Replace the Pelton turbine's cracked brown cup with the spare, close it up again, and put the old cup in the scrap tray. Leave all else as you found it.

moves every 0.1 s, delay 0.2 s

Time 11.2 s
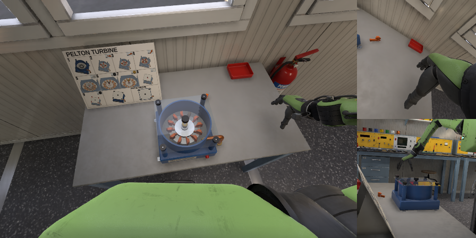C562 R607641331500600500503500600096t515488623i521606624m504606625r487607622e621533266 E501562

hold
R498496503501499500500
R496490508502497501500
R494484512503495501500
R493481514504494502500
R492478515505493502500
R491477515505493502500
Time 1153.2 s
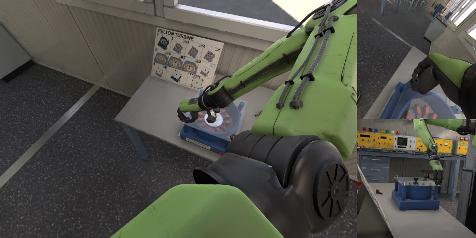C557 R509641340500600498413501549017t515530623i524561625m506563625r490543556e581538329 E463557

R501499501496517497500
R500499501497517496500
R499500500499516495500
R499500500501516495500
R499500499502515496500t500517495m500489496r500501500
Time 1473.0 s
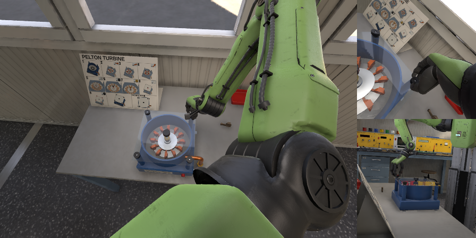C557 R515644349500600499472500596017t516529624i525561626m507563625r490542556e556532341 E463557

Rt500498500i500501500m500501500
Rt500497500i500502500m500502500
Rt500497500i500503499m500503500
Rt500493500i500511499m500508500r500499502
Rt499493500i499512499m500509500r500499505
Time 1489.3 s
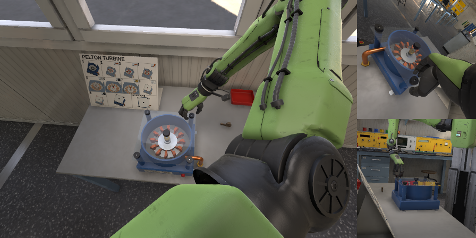C557 R516644348507599508407510464040t515519624i524574626m506574625r490540566e562529338 E463557

R500500500
hold
Rt500505500i500494500m500495500
hold
Rt500505500i500494500
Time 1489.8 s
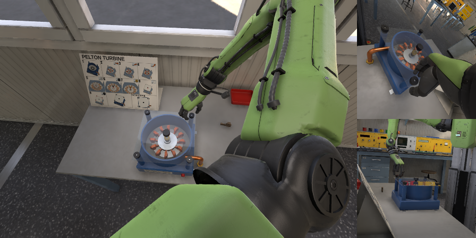C557 R516644348508599509409511460038t515520624i524573626m506573625r490540566e561529339 E463557

Rt500504500i500494500m500495500
Rt500504500i500494500
Rt500504500i500494500m500495500
Rt500504500i500499499m500495500
Rt500504500i500499499m500495500
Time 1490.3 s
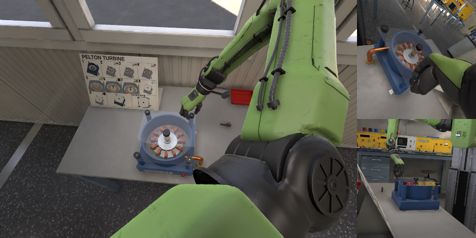C557 R516644348508599509409511460023t515527624i524564626m506565625r490540566e561529339 E463557

Rt500499500m500495500
Rt501508498i499493499m500497499r500500499
Rt502518494i498488497m500492496r500500497
Rt503528490i497484495m500488494
R501500500500502500500t503527490m499488494r500500497
R501500500500506501500t503527490i498484494m499487494r500500497
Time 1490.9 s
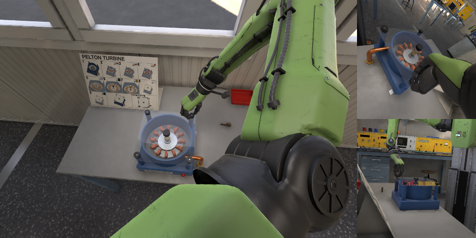C557 R516644348508599509409511460017t515530624i524563626m506561625r490540564e561529339 E463557

R501501500500510502500
R501501500500513502500r500500497
R501501500499514502500
R501501500498515503500t506526490r500501497
R501501500498515503500
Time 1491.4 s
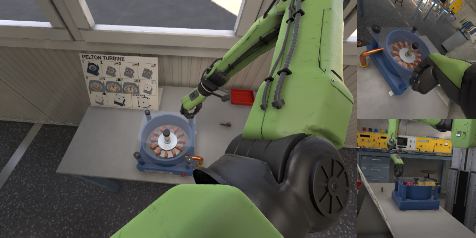C557 R515644348507600507403508476016t512531624i525562625m506562625r490540559e567530337 E463557

R501501500498515503500
R501501500498513503500t508526490r500501498
R501501500499508502500
hold
R500501499t508526490r500502499
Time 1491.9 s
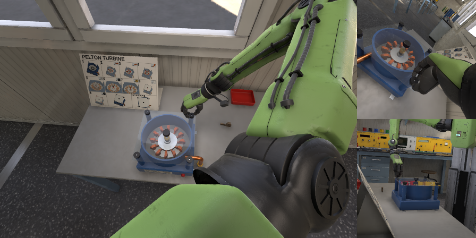C557 R515644348503600503400503499016t513531624i525562625m506561625r490542556e574534333 E463557

hold
hold
R500501499499507501500
R500501499498514503500
R501502499497517503500
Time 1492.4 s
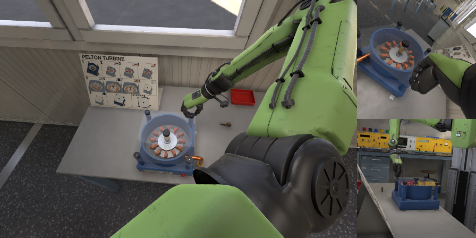C557 R515644348503600503400503503016t514530624i525562625m506560625r490544555e575534333 E463557

R501502499497517503500
R500503499498517502500
R500503498500517501500
R500503498501518499500
R500502497502517499500
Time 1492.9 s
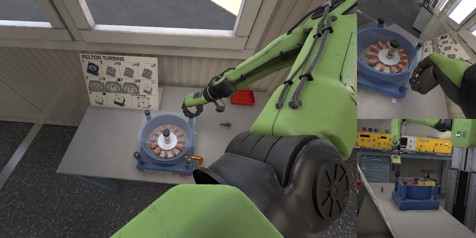C557 R515644349499600500406499533016t514530624i525562625m505560624r490544555e581538329 E463557

R500502498501511499500
R501502498500504500500t509528489m500490495
hold
hold
R500501498499507500500
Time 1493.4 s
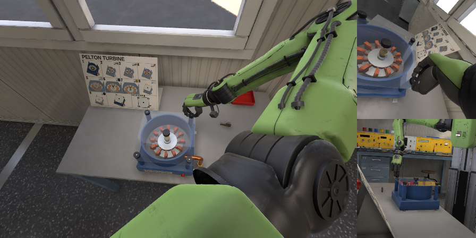C557 R515645349501600502412500548016t513530624i525561625m505560624r490544555e583540328 E463557

R500500499498514501500
R500500499497517501500
R500499499496517500500t511528490i496485495
R499499499496517499500
R499500499496517498500
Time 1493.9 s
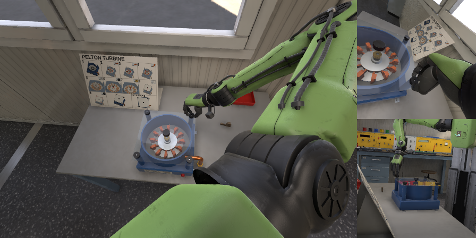C557 R515644349500600498424501566016t513530624i525562625m506560624r490544555e582539328 E463557

R499500499497517497500
R498500499499516497500
R498500499500510498500
Rt512529488
R499500499499501500500
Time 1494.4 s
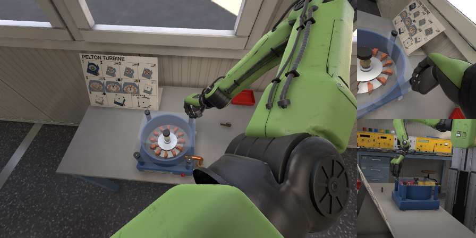C557 R515644349503600495444506583016t512529624i524561625m506560624r490544555e571533335 E463557

hold
Rt514529488
R499500499500502500500
R499500498500507499500
R499501498501512499500
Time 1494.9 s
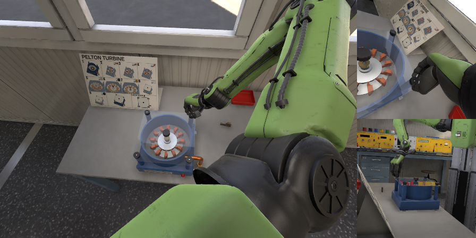C557 R515644349502600495445506583016t512530624i524561625m506560624r490544555e570533335 E463557

R499501499502514499500
R499501498502515500500
R499501498503514501500t515529488
R499501499503513502500
Rt516529488i496484493
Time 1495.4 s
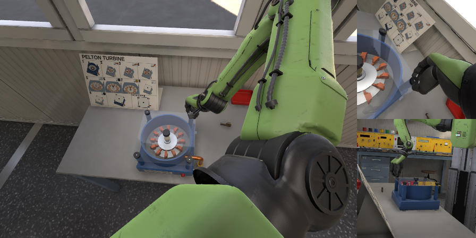C557 R515644349501600498465502594016t511530624i524561626m506560624r490544555e559531340 E463557

hold
R499501499500502500500
hold
Rt517529488i498483494
Rt514523492i498487496m500491497
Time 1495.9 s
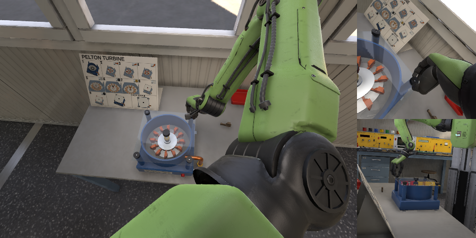C557 R515644349500600500471500596016t511530624i523562625m506561624r490544555e556532341 E463557

Rt505508498i499496499m500497499
Rt499499500i499501500m500501500
Rt499498500i499502500m500502500
Rt500497500i499503500m500503500
Rt501497500i500504500m500504500
Rt503491500i500510500m500511500r500498504
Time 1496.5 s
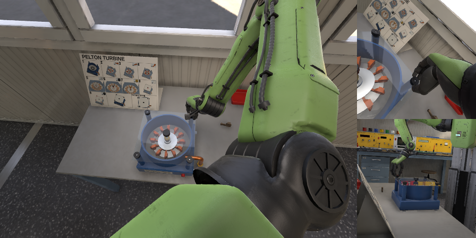C557 R515644349500600500472500596022t511527624i523565626m506564625r490544555e555532341 E463557

Rt503493500r500499505
Rm500506500r500499505
Rt502499500r500499506
R500500500500499500500i501500500
R499500501499495499500r500499504
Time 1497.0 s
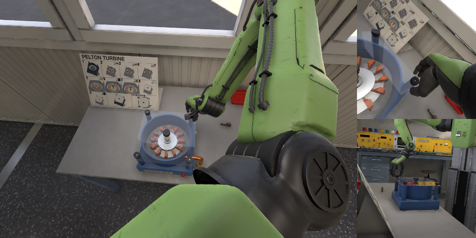C557 R515644349500600500472500596040t514520624i523574626m506574625r490542561e555532341 E463557

R499499501498490498500r500499502
R500499501497487498500
R500500500497487499500
R500500500497486500500
R500500500498485501500
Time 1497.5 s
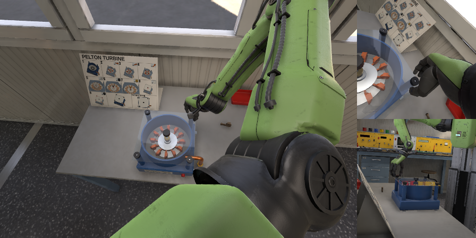C557 R515644349503600496456505590040t515520624i524574626m506574625r490540566e562532339 E463557

R501499500499485502500
R501499500500485503500
R501500499501484503500
R500500499502484502500
R499500499503483502500
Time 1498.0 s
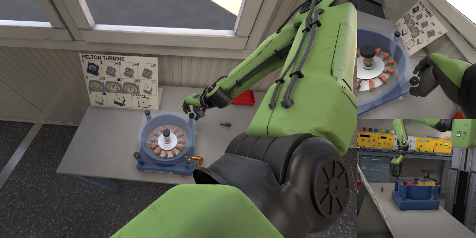C557 R515644349501600495433504574040t515520624i524574626m506574625r490540566e578537331 E463557

R500501500504483501500
R500501500504483500500
R500501500502483500500
R499501500500483500500
R500501501498483501500
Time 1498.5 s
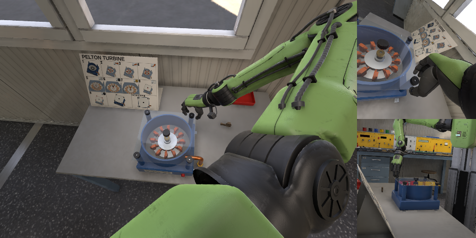C557 R515645348500600501413500550040t515520624i524574626m506574625r490540566e584540327 E463557

R500500500498483501500
R500498500499483500500
R500498499500483499500
R500498499501483498500
R499499499502483497500
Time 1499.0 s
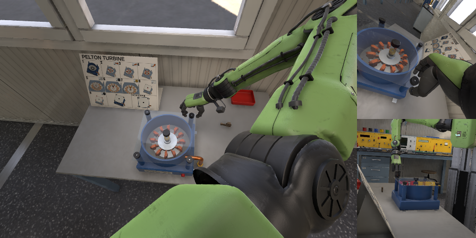C557 R515644348500600499402500520040t515520624i524574626m506574625r490540566e580537330 E463557

R499499499503484497500
R499499499503484497500
R499499499502484497500
R499499499502485497500
R499499500502486497500
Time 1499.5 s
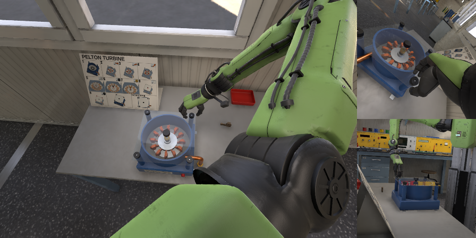C557 R515644348505600505401505490040t515520624i524574626m506574625r490540566e572533334 E463557

R500500500501486497500
R500500500500486498500
R500499500500487498500
R499499500501489498500
R499499499501493499500
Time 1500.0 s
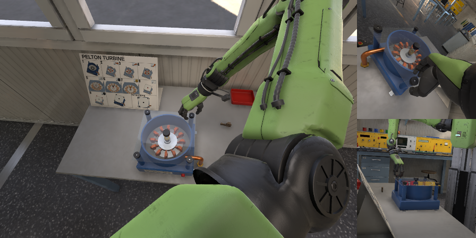C557 R516644348507599508407509465040t515520624i524574626m506574625r490540566e563529338 E463557

R500500500
hold
Rt500503501i500494500m501497501
Rt500504501m501496501
Rt500504500i500493499m500495500
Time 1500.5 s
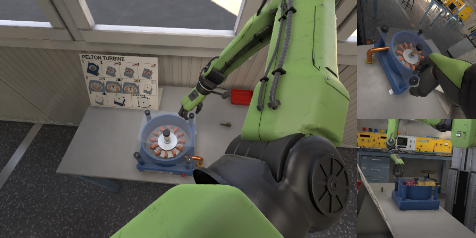C557 R516644348507599509409511460038t515520624i524573626m506573625r490540566e561529338 E463557

Rt500506500i500493500m500494500
Rt500506500m500494500
Ri500495500m500495500
Rt500505500i499499500m500494500
Rt500501500m500494500
